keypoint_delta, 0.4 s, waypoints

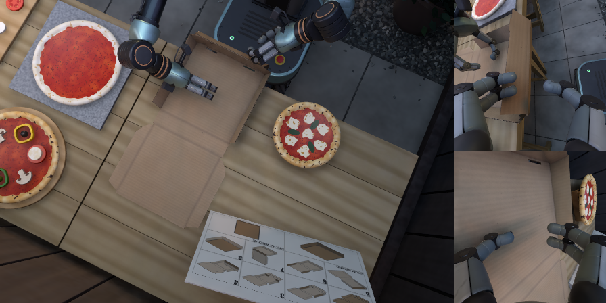R -62 1052 344, 68 72 -14, 59 -65 -47, 48, tips 0 -33 130, 12 33 132, -12 33 131. L 73 1014 454, -73 69 3, 43 41 81, 38, tips 0 28 129, 12 -27 131, -12 -27 130. Base. Camera 1086, 0 99 16, 100 0 0

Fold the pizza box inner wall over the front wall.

R499515504503501502510487496t500493502i500500500m500500500 L487505481500500501501502499t500500500i500500500m500500500
